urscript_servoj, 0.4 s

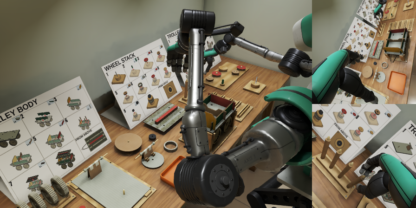R joints 78 19 -43 32 73 -58 -36, 742 -203 104, 6 10 -99, 82 56 11, 26, tips 15 26 124, 24 67 126, 6 67 126, -9 40 65, -21 39 60. L joints 107 95 -48 123 117 -95 9, 321 310 414, 0 0 -100, -87 50 0, 96, tips 15 12 123, 21 -106 124, 4 -106 125, -13 -107 122, -28 -104 102. Torso joints 233. Base. Camera -204 829 812, 66 -51 -55, -61 -79 1
servoj([1.3681, 0.3298, -0.7575, 0.5628, 1.2763, -1.0156, -0.6343]) # right
rq_move(186) # right
set_thumb([0.015, 0.026, 0.124]) # right
set_index([0.024, 0.067, 0.126]) # right
set_middle([0.006, 0.067, 0.126]) # right
set_ring([-0.009, 0.040, 0.065]) # right
set_little([-0.021, 0.039, 0.060]) # right
servoj([1.8662, 1.6511, -0.8322, 2.1548, 2.0401, -1.6531, 0.1520]) # left
rq_move(0) # left
set_thumb([0.015, 0.012, 0.123]) # left
set_index([0.021, -0.106, 0.124]) # left
set_middle([0.004, -0.106, 0.125]) # left
set_ring([-0.013, -0.107, 0.122]) # left
set_little([-0.028, -0.104, 0.102]) # left
set_torso([0.233])
set_base([0.000, 0.000, 0.0000])

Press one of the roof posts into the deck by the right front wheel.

servoj([1.3557, 0.3254, -0.7534, 0.5525, 1.2774, -1.0004, -0.6492]) # right
rq_move(187) # right
set_index([0.024, 0.068, 0.126]) # right
set_middle([0.006, 0.066, 0.126]) # right
set_base([0.000, 0.000, -0.0003])
